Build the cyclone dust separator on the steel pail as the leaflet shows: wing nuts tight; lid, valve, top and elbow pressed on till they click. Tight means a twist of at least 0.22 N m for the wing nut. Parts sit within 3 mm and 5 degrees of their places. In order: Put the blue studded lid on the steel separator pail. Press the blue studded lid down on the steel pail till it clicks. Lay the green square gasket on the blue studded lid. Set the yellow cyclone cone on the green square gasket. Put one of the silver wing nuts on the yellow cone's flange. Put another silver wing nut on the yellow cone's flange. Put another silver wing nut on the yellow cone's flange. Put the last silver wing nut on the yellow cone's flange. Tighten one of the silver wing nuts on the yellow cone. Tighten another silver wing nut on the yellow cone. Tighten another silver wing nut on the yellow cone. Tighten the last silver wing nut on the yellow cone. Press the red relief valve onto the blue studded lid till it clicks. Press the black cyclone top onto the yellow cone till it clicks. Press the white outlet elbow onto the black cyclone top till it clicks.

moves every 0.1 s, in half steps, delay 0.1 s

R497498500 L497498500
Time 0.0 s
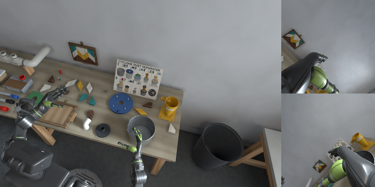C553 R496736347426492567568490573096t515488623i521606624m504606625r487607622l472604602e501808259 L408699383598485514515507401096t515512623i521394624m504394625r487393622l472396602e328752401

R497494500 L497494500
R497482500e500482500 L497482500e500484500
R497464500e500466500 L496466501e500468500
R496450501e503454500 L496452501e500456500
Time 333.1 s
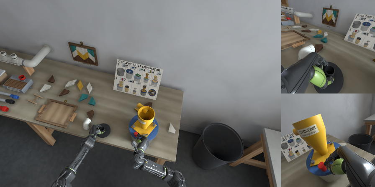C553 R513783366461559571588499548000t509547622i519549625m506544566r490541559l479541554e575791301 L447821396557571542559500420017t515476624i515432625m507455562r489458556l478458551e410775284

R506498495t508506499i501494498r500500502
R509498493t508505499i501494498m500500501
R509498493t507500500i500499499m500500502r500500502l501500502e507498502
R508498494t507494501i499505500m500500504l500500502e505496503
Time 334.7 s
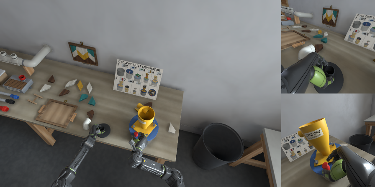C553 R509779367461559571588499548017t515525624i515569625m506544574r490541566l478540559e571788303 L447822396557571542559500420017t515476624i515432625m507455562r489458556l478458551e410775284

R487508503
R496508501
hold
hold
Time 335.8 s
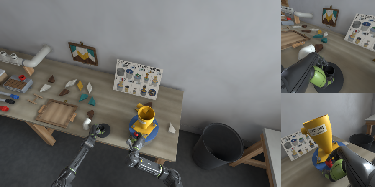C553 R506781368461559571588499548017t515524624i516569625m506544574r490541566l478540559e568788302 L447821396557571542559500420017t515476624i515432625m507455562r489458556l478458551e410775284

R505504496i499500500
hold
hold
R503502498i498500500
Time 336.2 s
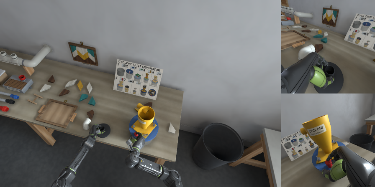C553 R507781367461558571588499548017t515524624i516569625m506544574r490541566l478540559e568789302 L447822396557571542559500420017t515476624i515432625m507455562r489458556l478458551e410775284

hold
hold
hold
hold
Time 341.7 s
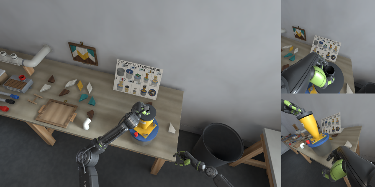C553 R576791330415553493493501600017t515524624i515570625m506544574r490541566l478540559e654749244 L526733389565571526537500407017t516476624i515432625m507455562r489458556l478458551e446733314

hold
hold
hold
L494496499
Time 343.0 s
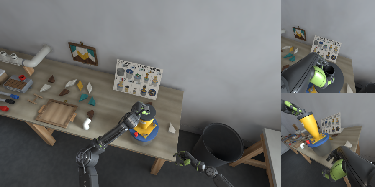C553 R576791330415553493493500600017t515524624i515570625m506544574r490541566l478540559e654749244 L526734390565572526537500407017t516476624i515432625m507455562r489458556l478458551e446734314

L498504497
L498504497t503464486
L496506498
L496508498
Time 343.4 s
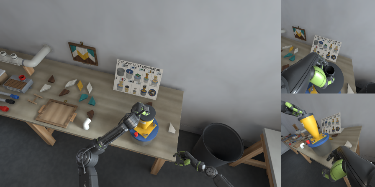C553 R576791330415553493493500600017t515524624i515570625m506544574r490541566l478540559e654749244 L526736390565572526537500407017t516476624i515432625m507455562r489458556l478458551e446735314

L498508497
L496506498
L497510500
hold
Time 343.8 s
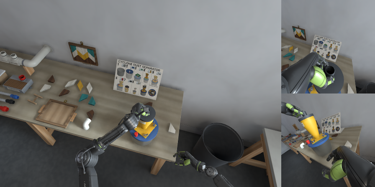C553 R576791330415553493493500600017t515524624i515570625m506544574r490541566l478540559e654749244 L526737390565571526537501407017t516476624i516433625m507455562r489458556l478458551e445736314

hold
hold
L496502501
L496500501t502472491i504527490
Lt500490498i501509498
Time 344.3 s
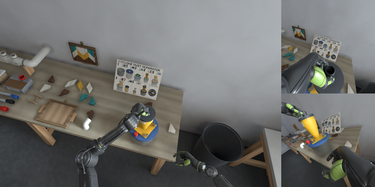C553 R577791330415553493493500600017t515524624i515570625m506544574r490541566l478540559e654749244 L526737390565571526537500407017t516476624i516433625m507455562r489458556l478458551e445736314

Lt500501500i499499500
L497500500t500503500i499497500
Lt500504500i500495500
Lt499513499i500484500m500501505r500500503l500502503
Lt498514499i499487500m500502507r500501504l500501503
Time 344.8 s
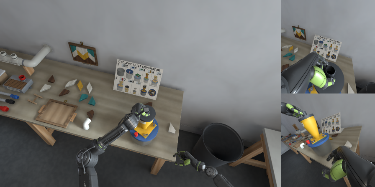C553 R576791330415553493493500600017t515524624i515570625m506544574r490541566l478540559e654749244 L525737390565572526537500407024t517481624i516429625m507455562r489458556l478458551e445736314

Lt499507500i499492500m500501508r501502507l500501504
Lt499500500m500500506l500500503
L498496497m500500504r500499503l500500503
Lm500500503r500500502
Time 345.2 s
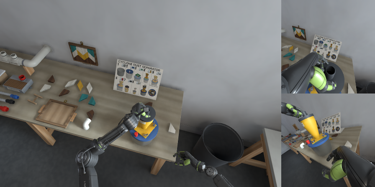C553 R576791330415553493493500600017t515524624i515570625m506544574r490541566l478540559e654749244 L525737390565572526537500407040t515492624i515417625m507457571r490460563l478460556e445736314

Lr500500502
L496494495l501500501
L489482493l501502502
L476468489t500501501i500499500
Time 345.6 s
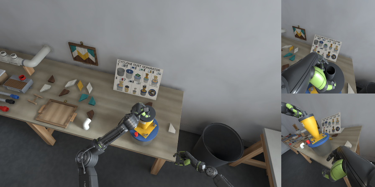C553 R576791330415553493493500600017t515524624i515570625m506544574r490541566l478540559e654749244 L525737390565572526537500407038t515490624i515417626m507457574r490459565l478460558e445736314

L458462482502494499500l500501501
L444466478502488499500t500503500i500496500
L427492476500478500500i500497500
L416520477499470498500t500503500i500497500l501500500e446506479
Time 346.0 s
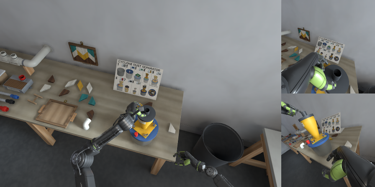C553 R576791330415553493493500600017t515524624i515570625m506544574r490541566l478540559e654749244 L516730387563571531543501410042t515492624i515414626m507457574r490459566l478461559e440734312

L412544485499464498500
L413554492500464500500
L416562503500468500500
L418566509500470500500
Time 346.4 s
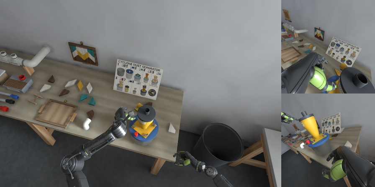C553 R576791330415553493493500600017t515524624i515570625m506544574r490541566l478540559e654749244 L497740385554570546564500424045t515495625i515412626m507457574r490459566l479461559e428737307

L419566510500470500500
L418566509500470500500e472528481
L421566509500470500500e475526481
L421566509500470500500e478526482
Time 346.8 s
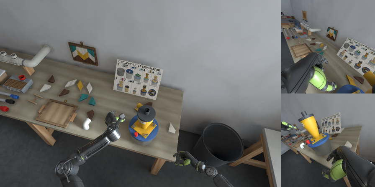C553 R576791330415553493493500600017t515524624i515570625m506544574r490541566l478540559e654749244 L479754388543570557580500440045t515495625i515412626m507457574r490459566l479461559e420745303

L419568510500470500500e482528484
L417564512500468500500e485530484
L421566509500470500500e491528489
L419566510500470500500e490524487
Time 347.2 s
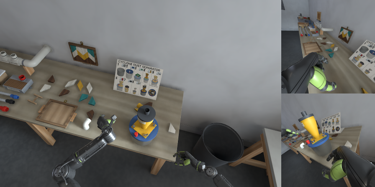C553 R576791330415553493493500600017t515524624i515570625m506544574r490541566l478540559e654749244 L462769392529570565591500459045t515495625i515412626m507457574r490459566l479461559e416751299

L420566512500470500500
L420566512500468500500
L419566510503468500500
L422564511503470500500
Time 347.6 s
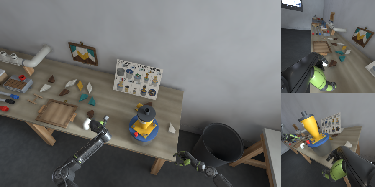C553 R576791330415553493493500600017t515524624i515570625m506544574r490541566l478540559e654749244 L444784395514570570598500481045t515495625i515412626m507457574r490459566l479461559e415757297

L422564511500470500500e510518503
L422564511500470500500
L429558510500472500500
L438552508500476500500
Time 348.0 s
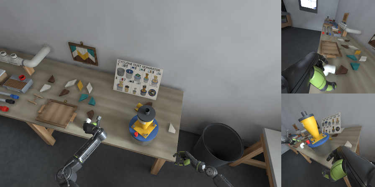C553 R576791330415553493493500600017t515524624i515570625m506544574r490541566l478540559e654749244 L427798398498570572600500503045t515495625i515412626m507457574r490459566l479461559e416762297

L455536505502482499500
L471522502500488500500
L486508501500494500500
L494502499
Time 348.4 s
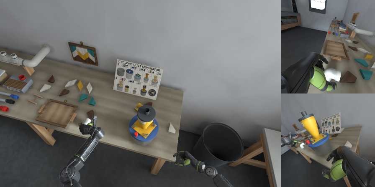C553 R576791330415553493493500600017t515524624i515570625m506544574r490541566l478540559e654749244 L418806400490570571599500514045t515495625i515412626m507457574r490459566l479461559e420765298

hold
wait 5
L502498499
hold
hold
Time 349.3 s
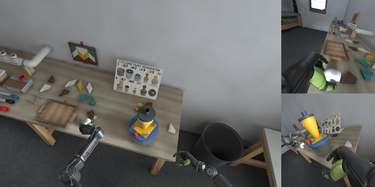C553 R576791330415553493493500600017t515524624i515570625m506544574r490541566l478540559e654749244 L418806400490570571599500515045t515495625i515412626m507457574r490459566l479461559e420765298

hold
Lt500501500i500499500m500500501
Lt500504500i502494500m499499511
Lt500510500i505490501m498487534
Lt500514499i506489500m499456547
Lt501513498i507489498m501443535
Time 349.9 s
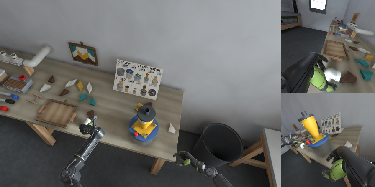C553 R576791330415553493493500600017t515524624i515570625m506544574r490541566l478540559e654749244 L418806400490570571599500515060t515502625i518403626m505451601r490459566l479461559e421766298

Li504493498m502458513
Lt500503499m501477501
hold
Lm500495500
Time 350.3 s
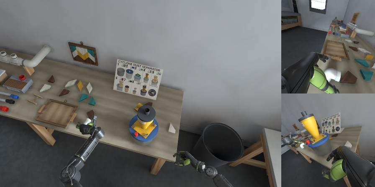C553 R576791330415553493493500600017t515524624i515570625m506544574r490541566l478540559e654749244 L418806400490570571599500515096t515512623i523395624m506397625r490459566l479461559e421766298

hold
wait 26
L489510499t500492501i500508501m500505500
L478522502500502500500t500490501i500514501m500511500
L475538504t500491501i500512500m500512500
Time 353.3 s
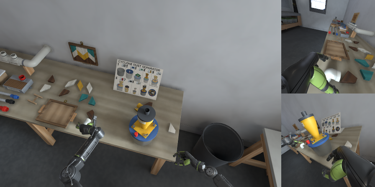C553 R576791330415553493493500600017t515524624i515570625m506544574r490541566l478540559e654749244 L417807400490570571599500515096t515510623i523397625m506395625r490459566l479461559e421766298

L478546505t500493501i500504500m500510500
L487544506t500494500i500502500
L495536504t500494500i500504500m500501500e515508506
L500530503t501484500i500510500m500506500r500500498l500500498
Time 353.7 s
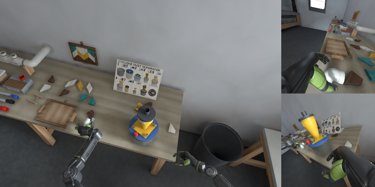C553 R576791330415553493493500600017t515524624i515570625m506544574r490541566l478540559e654749244 L413816401490570571599500514075t515499625i523408625m506409625r490459566l479461559e423769298

L500528500t500496500i500502500m500503500r500501500l500499500
L500526500t500502500l500500501
L497520500m500499500
L499510498r500500501
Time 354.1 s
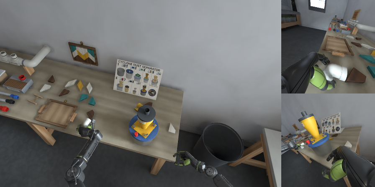C553 R576791330415553493493500600017t515524624i515570625m506544574r490541566l478540559e654749244 L413823402490570571599500514063t515491625i523413625m506412625r490460565l479461559e426771299

hold
hold
L499498498t500495500i500505500m500505500
hold
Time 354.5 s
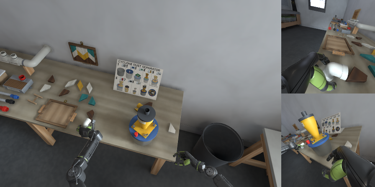C553 R576791330415553493493500600017t515524624i515570625m506544574r490541566l478540559e654749244 L413824402490570571599500514067t515494624i523412625m506412625r490460566l479461560e426772299

Li500505500m500505500
Lt500496500i500505500m500505500
Lt500496500i500505500m500505500
Lt500496500i500505500m500505500
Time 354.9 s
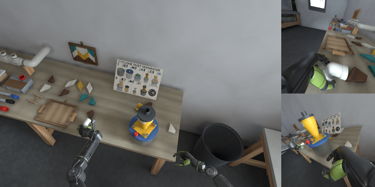C553 R576791330415553493493500600017t515524624i515570625m506544574r490541566l478540559e654749244 L413824402490570571599500514054t515488625i523420625m506419625r490460566l479461560e426772299

Lt500496500i500505500m500505500
Lt500496500i500505500m500505500
Lt500496500i500505500m500505500
Lt500496500i500505500m500505500
